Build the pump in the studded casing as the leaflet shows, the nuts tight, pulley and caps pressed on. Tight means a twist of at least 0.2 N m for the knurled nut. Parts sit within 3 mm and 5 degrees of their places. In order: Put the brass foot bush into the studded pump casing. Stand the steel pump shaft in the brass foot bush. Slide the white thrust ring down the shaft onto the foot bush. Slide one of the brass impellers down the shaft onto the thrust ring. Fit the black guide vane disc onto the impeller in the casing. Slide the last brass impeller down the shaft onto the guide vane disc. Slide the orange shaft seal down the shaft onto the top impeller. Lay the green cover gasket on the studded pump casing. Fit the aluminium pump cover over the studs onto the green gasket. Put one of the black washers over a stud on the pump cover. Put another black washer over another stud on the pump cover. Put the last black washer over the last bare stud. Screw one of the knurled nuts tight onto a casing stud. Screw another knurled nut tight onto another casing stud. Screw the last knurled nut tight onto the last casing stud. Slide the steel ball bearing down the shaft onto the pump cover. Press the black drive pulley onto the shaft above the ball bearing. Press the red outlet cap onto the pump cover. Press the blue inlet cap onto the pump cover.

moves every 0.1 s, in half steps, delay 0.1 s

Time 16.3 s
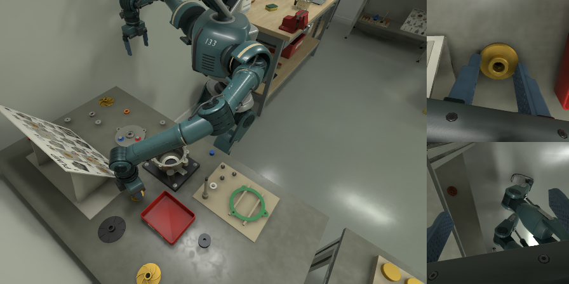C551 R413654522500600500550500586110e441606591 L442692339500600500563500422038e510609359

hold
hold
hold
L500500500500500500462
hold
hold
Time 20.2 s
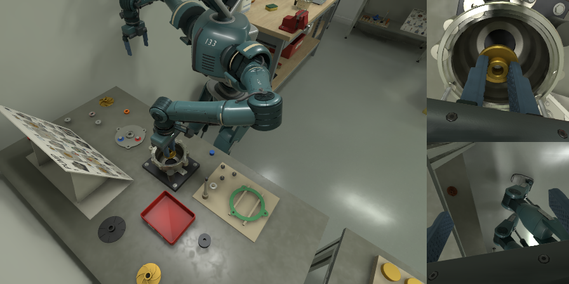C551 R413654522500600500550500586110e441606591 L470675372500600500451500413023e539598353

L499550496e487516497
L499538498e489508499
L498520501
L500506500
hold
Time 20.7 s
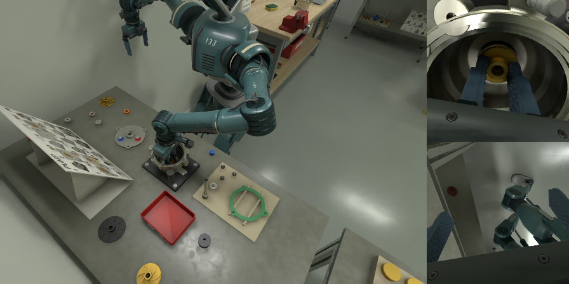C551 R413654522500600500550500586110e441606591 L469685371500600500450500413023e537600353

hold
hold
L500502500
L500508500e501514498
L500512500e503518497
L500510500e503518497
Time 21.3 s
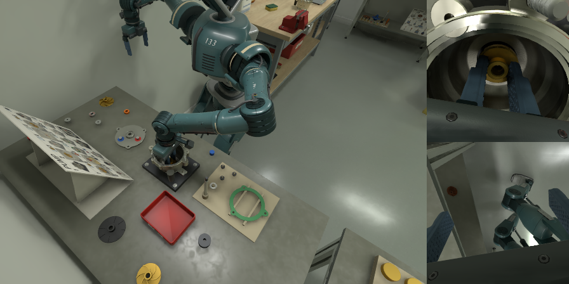C551 R413654522500600500550500586110e441606591 L469686371500600500450500413023e537602353

L500508500
L500510500
hold
L499508498502500499511
hold
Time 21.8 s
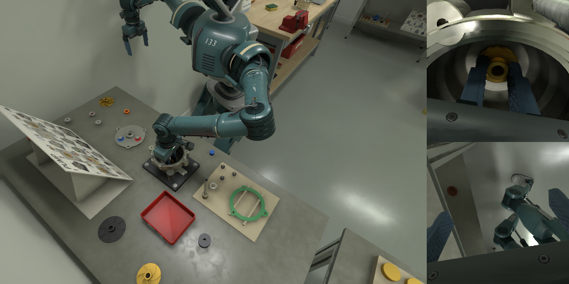C551 R413654522500600500550500586110e441606591 L470688371500600500450500413023e537605352

hold
L501500502
hold
hold
hold
L500470500
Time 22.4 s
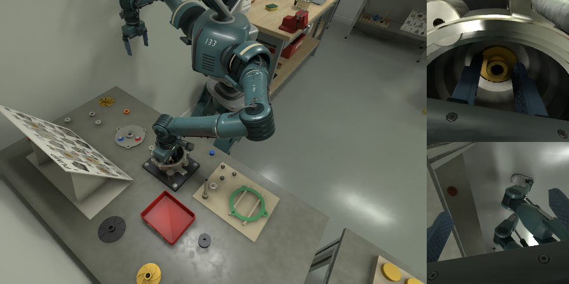C551 R413654522500600500550500586110e441606591 L469688371500600500450500413034e537605352

L500434500
L500400500
L502386499500500500492e523454508
L510396491500494500500e527464507
L523414479500486500500e539478506
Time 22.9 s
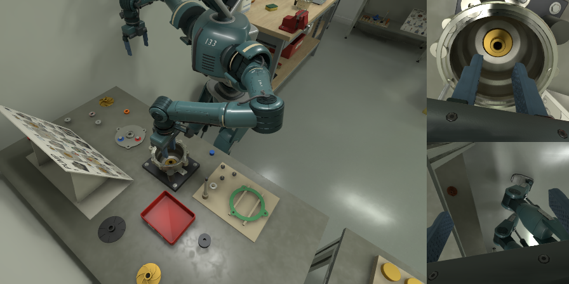C551 R413654522500600500550500586110e441606591 L470667371499600500451500413034e541598353

L548440456500478500500e563496504
L572454435499470498500
L587458421499462498500
L591458416499458498500
L591458416500460500500
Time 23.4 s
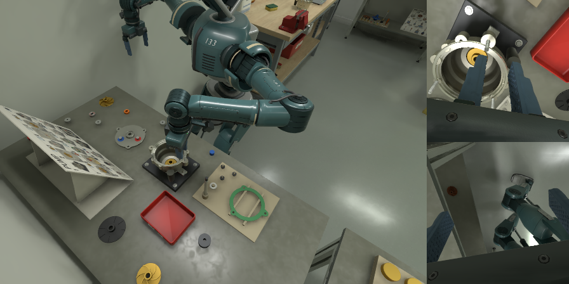C551 R413654522500600500550500587110e441606591 L486652356499600500475500403026e559598355

L587462421500464500500
L570478436499472498500
L550500454499482498500
L526526472499488498500
L511544487499492498500
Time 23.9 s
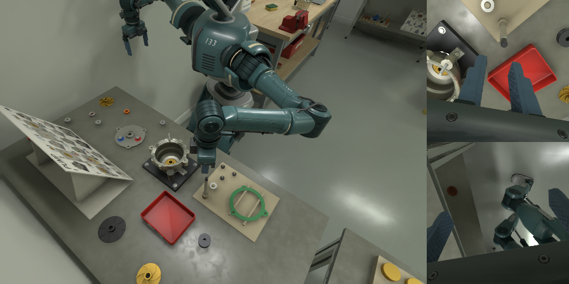C551 R413654522500600500550500586110e441606591 L504648340499600500501500400026e576607359

L503534497
L502514499
L500502500
hold
L500502500
L500516500
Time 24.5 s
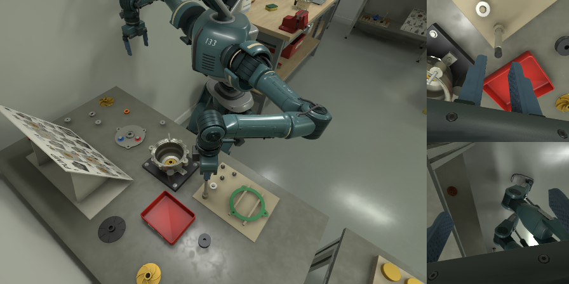C551 R413654522500600500550500586110e441606591 L505652339500600500503500400026e577609359

L501534502
L502544501
L502544499
L500542500
L500542500
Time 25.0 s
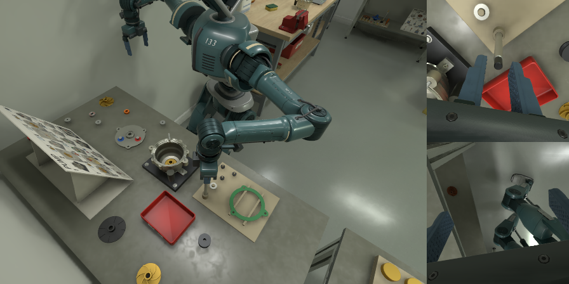C551 R413654522500600500550500587110e441606591 L505661339500600500503500400026e578611360

L500540500
L500534500
L500520500
hold
hold
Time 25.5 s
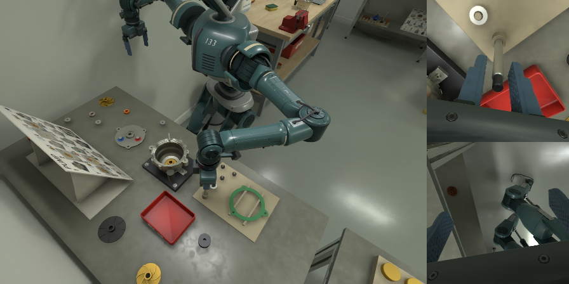C551 R413654522500600500550500587110e441606591 L505669339500600500502500400026e578612360

L500500500500500500474
hold
hold
hold
hold
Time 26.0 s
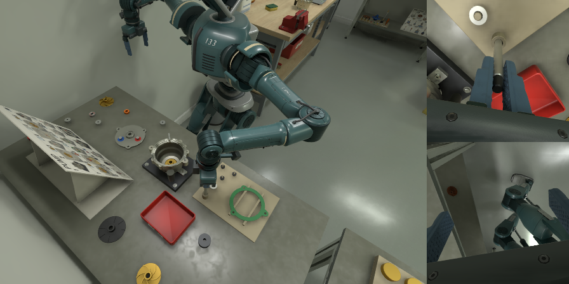C551 R413654522500600500550500586110e441606591 L505670339500600500502500400011e578612360

hold
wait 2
L500468500
L499434502500502500500
L487410512500508500500
L472402526500516500500
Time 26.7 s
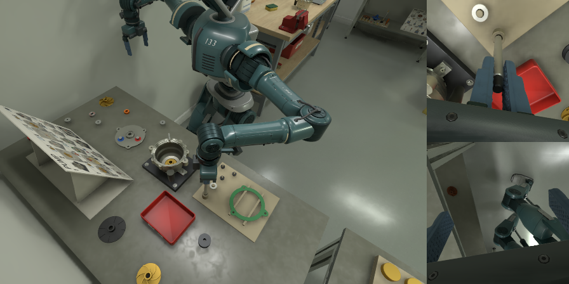C551 R413654522500600500550500586110e441606591 L504658340500600500500500400011e577610359

L451402542499524498500e457450487
L437406558499530498500e443436486
L425412568500534500500e428434488
L416426574500536500500e421436492
L410456580500534500500e412440497
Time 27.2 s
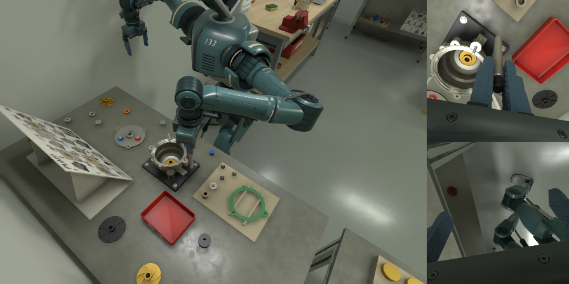C551 R413654522500600500550500586110e441606591 L489636353500600500476500403011e566598356

L412490580500532500500e413454500
L425518570502526501500e426474501
L442538553502518501500
L467570530501510502500
L486596510501506502500
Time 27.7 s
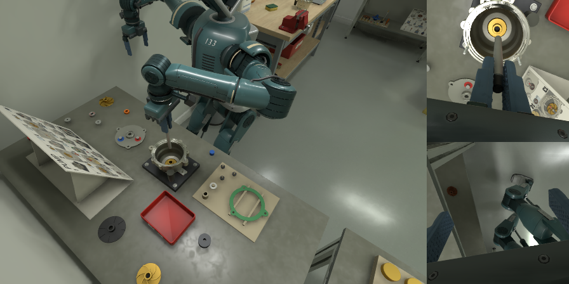C551 R413654522500600500550500587110e441606591 L470638371501600500454500411011e545588356

L498596501
L501578498
L502544499
hold
hold
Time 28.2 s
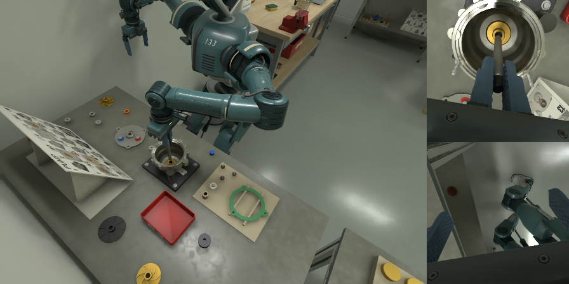C551 R413654522500600500550500586110e441606591 L469657371500600500453500412011e543595354

hold
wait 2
L499504498
L499508498e497492503
L499510498e497492503
L498508501e498498501
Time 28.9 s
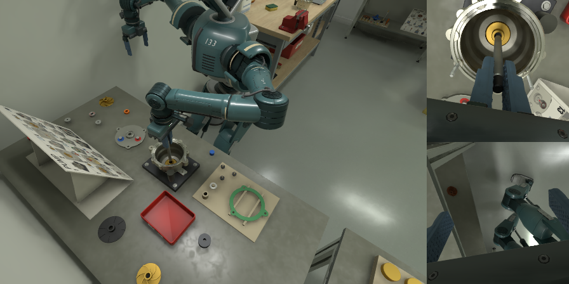C551 R413654522500600500550500587110e441606591 L469659371500600500453500412011e542594354

L500508500e498506499
L500508500
L502510499
L500510500
L500510500
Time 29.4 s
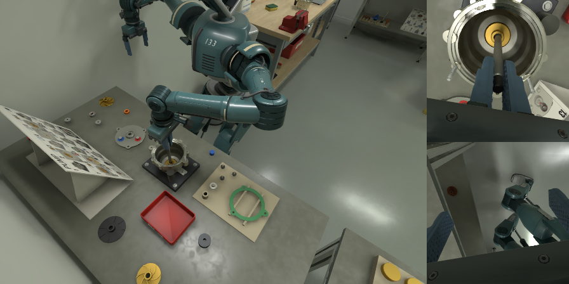C551 R413654522500600500550500586110e441606591 L469661371500600500453500412011e542596354

L500510500
L500510500
L500510500
L500510500
L500510500
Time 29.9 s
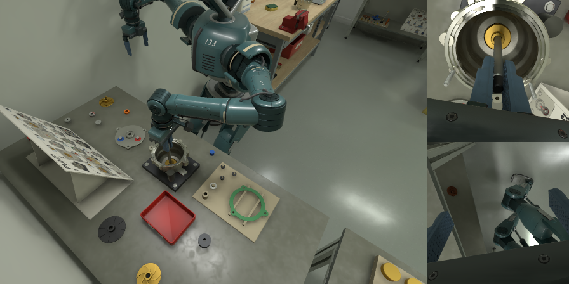C551 R413654522500600500550500586110e441606591 L469664371500600500453500412011e542597353

L500510500
L500510500
hold
L500502500500500500511
hold
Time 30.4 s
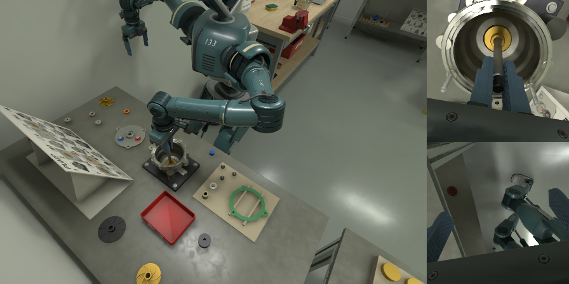C551 R413654522500600500550500586110e441606591 L469666371500600500453500412011e542598353

hold
hold
hold
hold
hold
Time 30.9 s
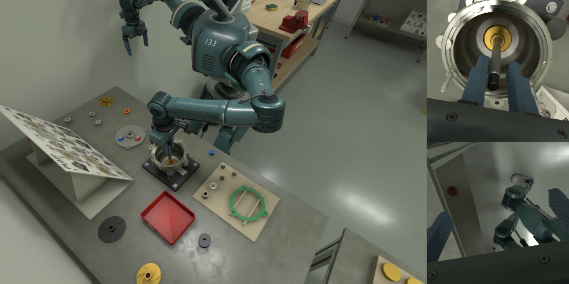C551 R413654522500600500550500586110e441606591 L469666371500600500453500412022e542598353

hold
hold
hold
hold
L500472500
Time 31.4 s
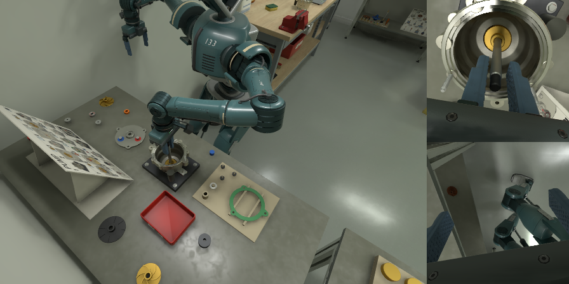C551 R413654522500600500550500586110e441606591 L469666371500600500453500412022e542598353

L500442500500500500520
L501424498498498501500
L509426495500496500500
L527450486500492500500
L547482475499488498500e552502501
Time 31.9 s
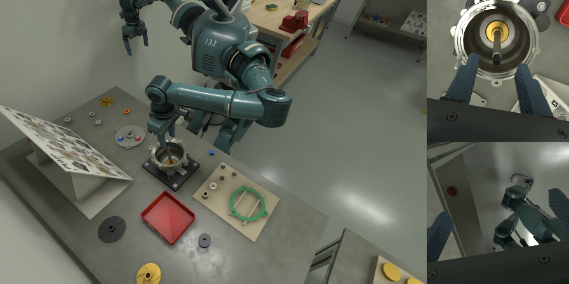C551 R413654522500600500550500586110e441606591 L471650370499600500455500410042e546594354

L575516461499480498500e577526500
L593534452500474500500e599546505
L600552448500470500500e609556512
L599562451500466500500
L591574455499466498500
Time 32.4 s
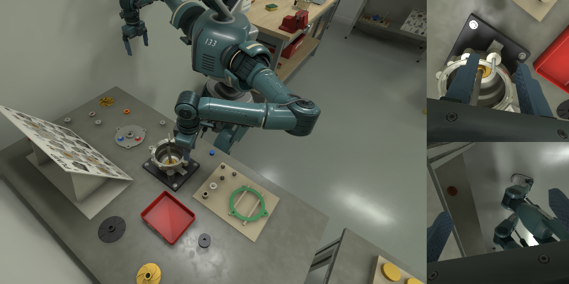C551 R413654522500600500550500587110e441606591 L494659358499600500478500403042e570605357

L586584456499466498500
L573590462499472498500
L558586470500478500500
L535576482500484500500
L514564492
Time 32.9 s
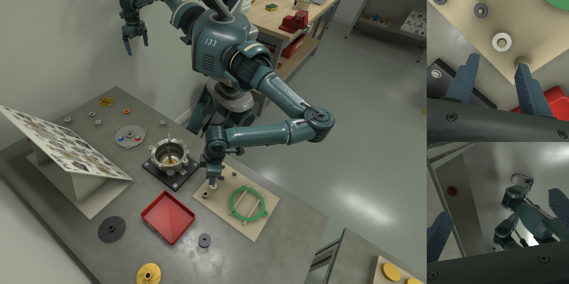C551 R413654522500600500550500586110e441606591 L512681349500600500501500400042e585617364

L501538498498496499500
hold
L500500500
hold
hold
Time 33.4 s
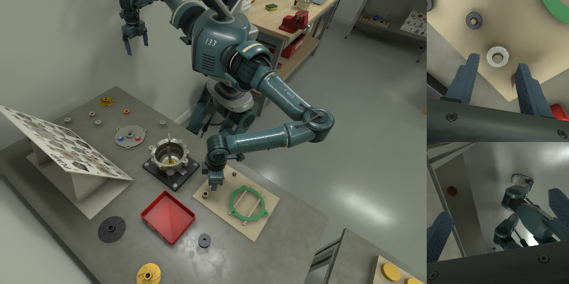C551 R413654522500600500550500586110e441606591 L512686349501600499503499400042e585617363

L500504500
L500508500
L502510499502500501500
L502512499
L502512501
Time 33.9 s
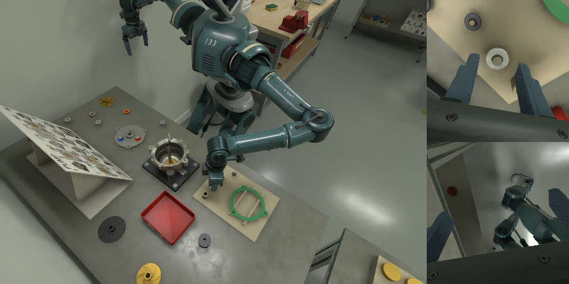C551 R413654522500600500550500587110e441606591 L512688349500600500503500400042e585617363

L501510502
L500510500
L500510500
L500510500
L500512500
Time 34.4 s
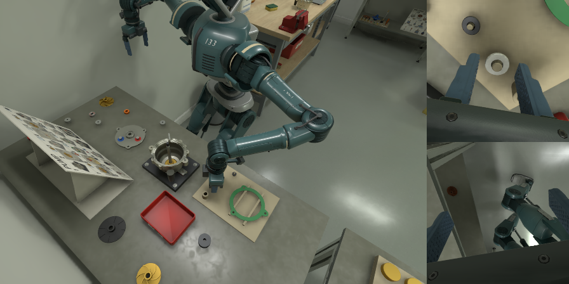C551 R413654522500600500550500587110e441606591 L513691349500600500503500400042e584617363

L500512500
L500510500
hold
hold
L500500500498500501460
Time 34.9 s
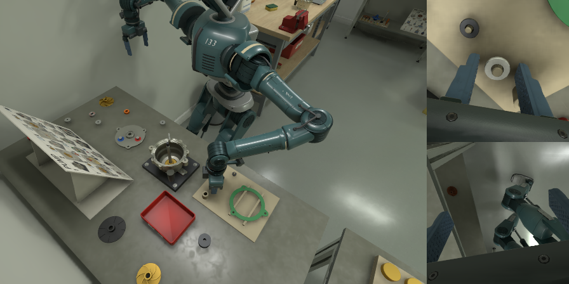C551 R413654522500600500550500586110e441606591 L513693349500600500503500400042e584616363

L500500500500500500460
L500500500500500500460
hold
hold
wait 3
L500472500500502500500
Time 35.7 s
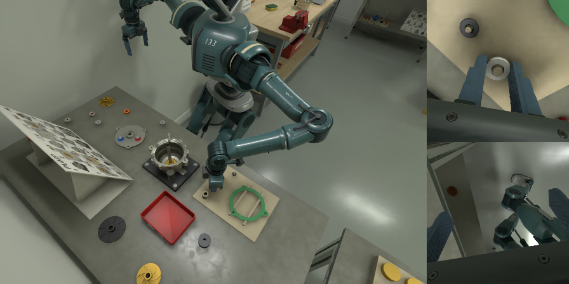C551 R413654522500600500550500586110e441606591 L513693349500600500503500400026e584617363

L496442501
L482418511500508500500
L464408520500514500500
L444402530499520498500
L431402535501522498500
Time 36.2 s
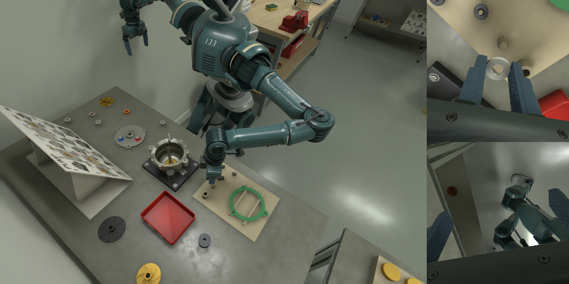C551 R413654522500600500550500586110e441606591 L509678351499600499497499400026e584615363

L424408541502524499500
L416414543500526500500
L409426547500526500500
L406442550500524500500
L415462546501518502500
